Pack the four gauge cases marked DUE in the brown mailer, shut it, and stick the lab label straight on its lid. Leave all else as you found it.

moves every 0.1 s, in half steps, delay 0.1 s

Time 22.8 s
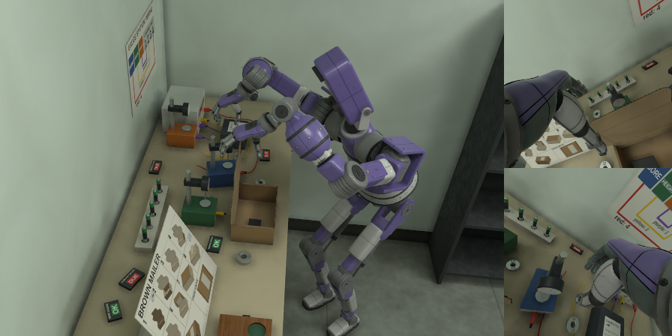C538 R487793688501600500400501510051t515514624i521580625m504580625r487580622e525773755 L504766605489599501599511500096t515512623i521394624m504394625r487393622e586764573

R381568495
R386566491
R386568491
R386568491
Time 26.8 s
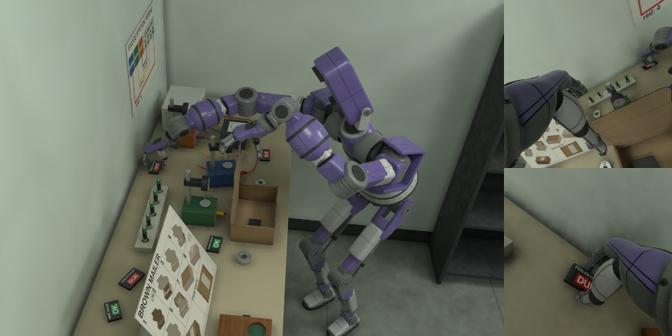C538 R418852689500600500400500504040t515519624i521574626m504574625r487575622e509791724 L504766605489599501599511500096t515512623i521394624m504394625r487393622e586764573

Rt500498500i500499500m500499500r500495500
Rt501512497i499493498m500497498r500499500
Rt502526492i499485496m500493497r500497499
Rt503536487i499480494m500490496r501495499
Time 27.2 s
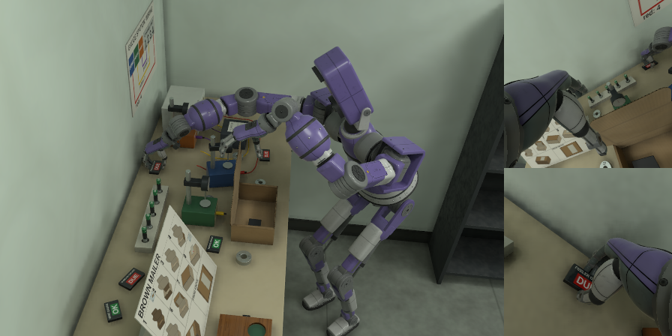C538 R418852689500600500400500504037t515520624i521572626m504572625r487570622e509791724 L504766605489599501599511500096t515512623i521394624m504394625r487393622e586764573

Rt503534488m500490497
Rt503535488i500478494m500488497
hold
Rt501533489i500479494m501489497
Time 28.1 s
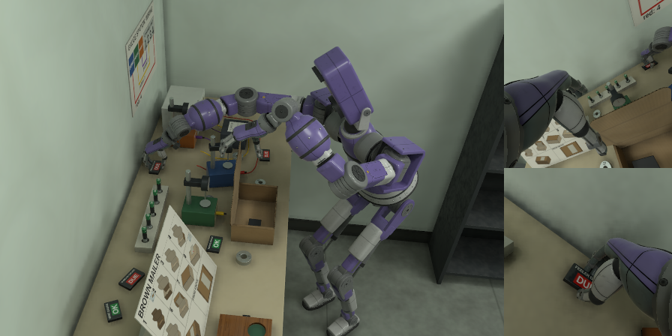C538 R418851689500600500400500504034t516522624i521571626m504570625r487570622e509791724 L504766605489599501599511500096t515512623i521394624m504394625r487393622e586764573

R501394498
R507380495r500497499
R525374493t501524494e511442513
R547382490499502497500t501525493i499487497m500494498
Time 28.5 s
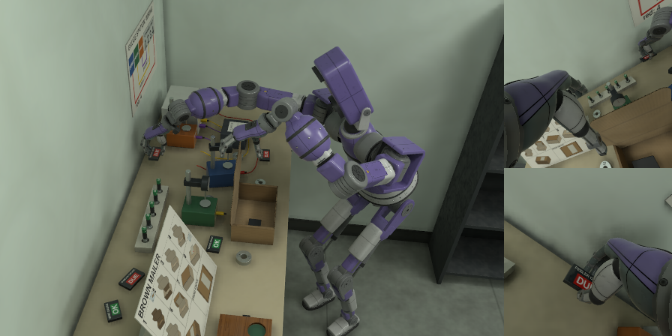C538 R419830688499600500400499504035t515521624i521570625m504570625r487570622e509783726 L504766605489599501599511500096t515512623i521394624m504394625r487393622e586764573

R571400485t501526493i499486496m500493498
R590418479
R601430474t501527492i500485496
R609440474
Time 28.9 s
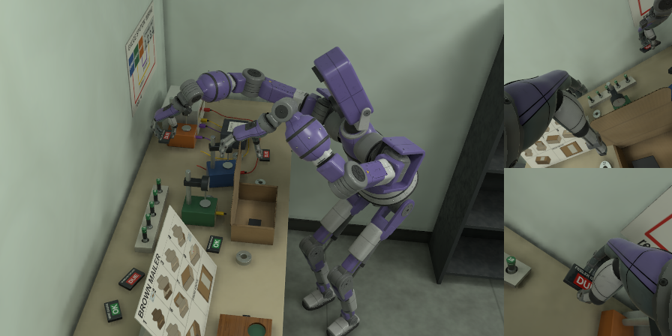C538 R433808685500600500400500505034t515521624i521570625m504570625r487570621e513774734 L504766605489599501599511500096t515512623i521394624m504394625r487393622e586764573

R614444472e521476532
R617452471500502496500i499485496e518472521
R620458471
R622462467
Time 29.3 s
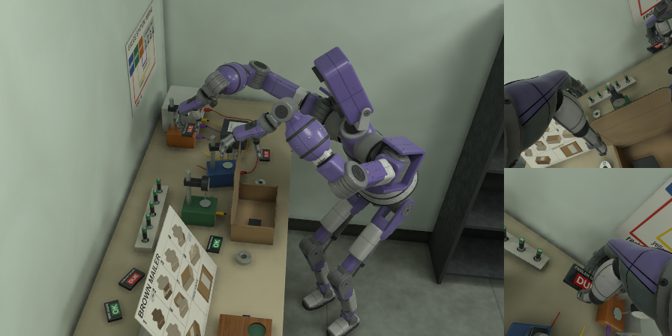C538 R457796680500600500400500506034t515521624i521570625m504570625r487570621e518769742 L504766605489599501599511500096t515512623i521394624m504394625r487393622e586764573

R621466464
R620472462
R622482458502502497500t501526493e501466478
R619498455e498464467
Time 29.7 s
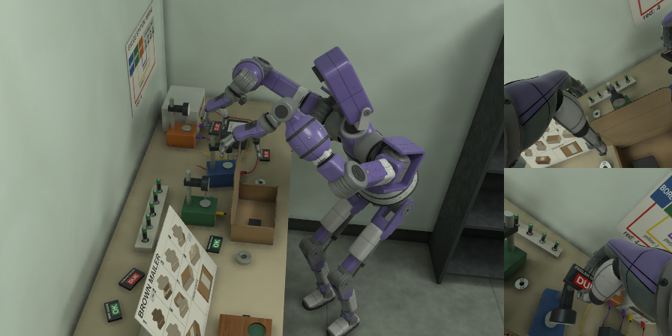C538 R483788673500600500400500506034t515521624i521571625m504570625r487570621e519765742 L504766605489599501599511500096t515512623i521394624m504394625r487393622e586764573

R618512449e495464456
R615530445
R608548442t501525493i500486496
R593562433501502498500
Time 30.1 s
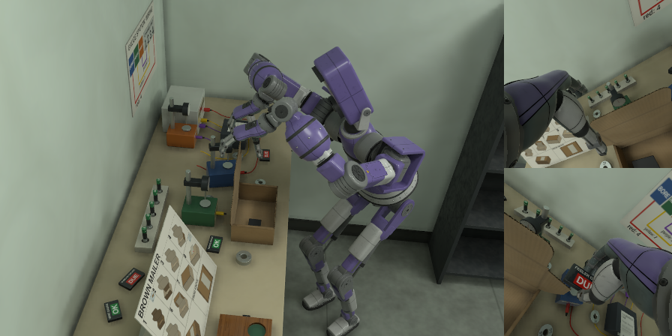C538 R505789664500600500400500507034t515521624i521570625m504570625r487570621e518757733 L504766605489599501599511500096t515512623i521394624m504394625r487393622e586764573

R574568420e485482391
R553570406e489490381
R533568397e492504379
R512564392498500499500e498518382
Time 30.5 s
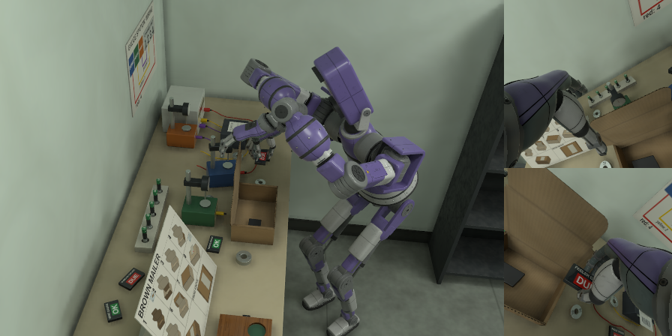C538 R524804646500600501400500508034t515521624i521570625m504570625r487570621e515754711 L504766605489599501599511500096t515512623i521394624m504394625r487393622e586764573

R493564390e507518394
R479564394e516510406
R471568397499500502500e516522410
R471578408e511540419
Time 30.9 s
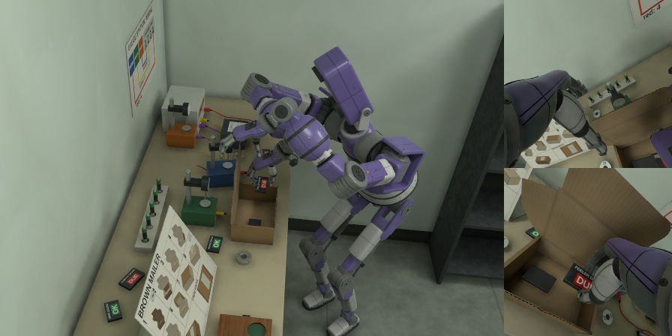C538 R524816626501600501400501508034t515521624i521570625m504570625r487570621e517756688 L504766605489599501599511500096t515512623i521394624m504394625r487393622e586764573

R478594428e503562433
R486596455497500501500e496570454
R494590483
R499570497
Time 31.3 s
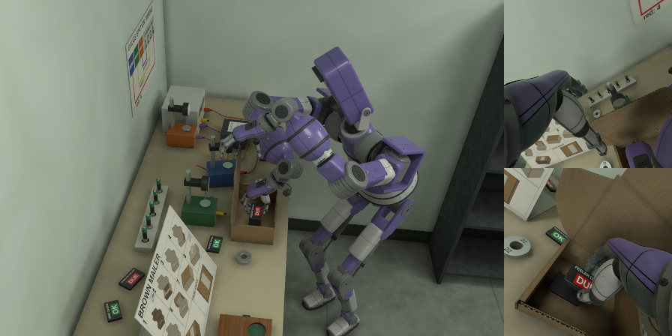C538 R519836608500600502400500509034t515521624i521570625m504570625r487570621e518768673 L504766605489599501599511500096t515512623i521394624m504394625r487393622e586764573

R500552500
R498532499
R498514499
hold
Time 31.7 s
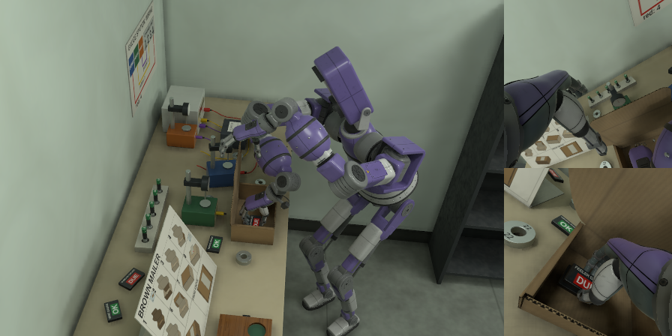C538 R519847607500600501400500509034t515521624i521570625m504570625r487570621e517775671 L504766605489599501599511500096t515512623i521394624m504394625r487393622e586764573

hold
Rt501520495i499489498m500495499r500498500 Lt500498501i500502501m500503500r500503500
Rt500507499i500496500m500498500r500499500 Lt500492501i500508501m500508500r500508500
Rt500499500i500501500m500501500r500501500 Lt500489501i500511501m500512500r500512500
Rt500499500r500501500 Lt500488500i500513500m500512500r500512500
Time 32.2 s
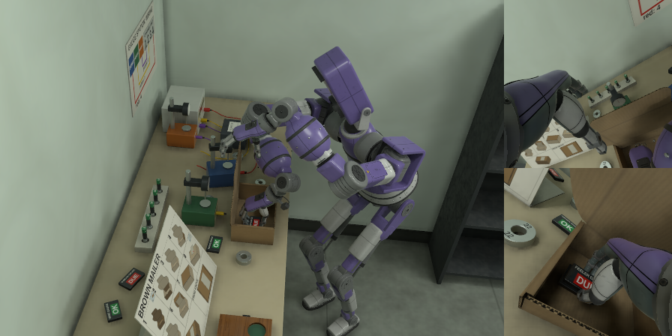C538 R519848607500600501400500509035t515521624i521571626m504571626r487570622e517775671 L504766605489599501599511500096t515509624i521398625m504397625r488397622e586764573

Rt500499500i500502500m500502500r500502500 Lt500488500i500511500m500512500r500512500
Rt500498500i500502500m500503500r500503500 Lt500487500i500512500m500512500r500512500
Rt500495500i500506500m500506500r500507500 Lt500486500i500512500m500512500r500512500
Rt500496500i500505500 Lt500488500i500511500m500512500r500512500
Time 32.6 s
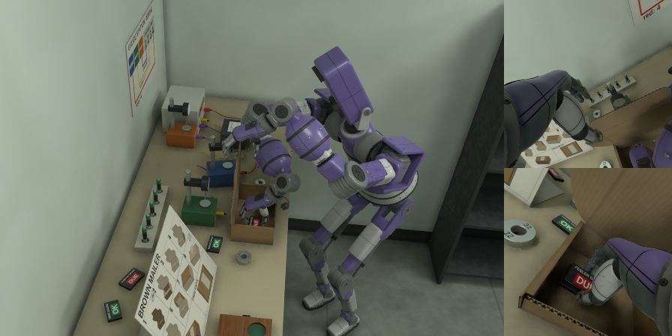C538 R519848607500600501400500509040t515518624i521573626m504573626r487573622e517775671 L504766605489599501599511500064t515493624i521414626m504413625r488413622e586764573

Rt500498500 Lt500496500i500502500m500501500r500505500
Lt501485498i500508499m500504499r500504500
Rt500501500 Lt500499500i500503500m500503500
Lt500494499i500506499
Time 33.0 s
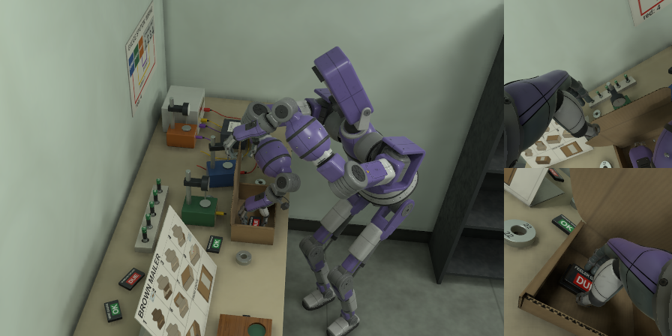C538 R519848607500600501400500509048t515515624i521578626m504578626r487578622e517775671 L504766605489599501599511500043t515481624i521423625m504421625r488423622e586764573

R500496500 Lt499505501i500499501
R500474500 Li500499500
R502448505
R512430527500498500500e498454529 Lt500501500i500499500
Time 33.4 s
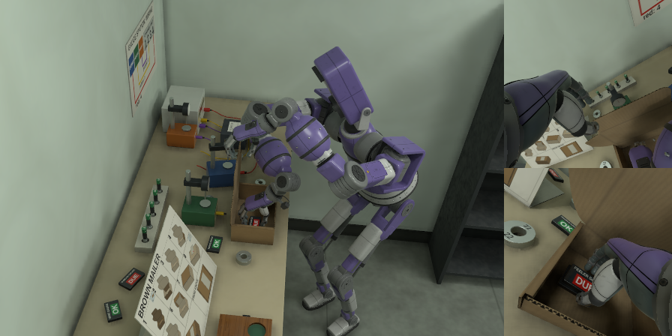C538 R519846607500600501400500509048t515516624i521578626m504578626r487578622e517774671 L504766605489599501599511500039t515480624i521427626m504425625r488425622e586764573

R524424555502494501500e495440550
R534418579502490501500
R538418592500486500500
R536420596500484500500
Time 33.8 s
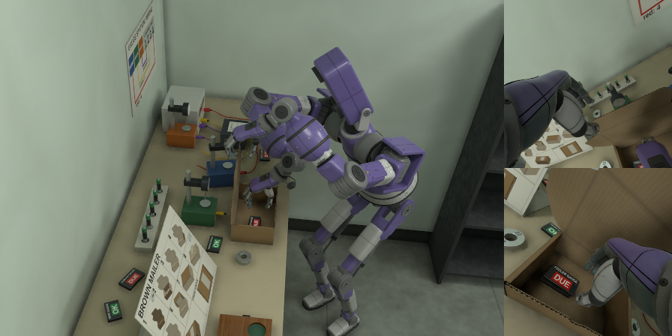C538 R523830618499600501400499504048t515516624i521578626m504578626r487578622e516763682 L504766605489599501599511500040t515481624i521425626m504425625r488425622e586764573

R530422595502484501500
R512420596502484501500
R492418596502482501500e509472631 L499502502
R472418592503482499500 L498506512499504502500
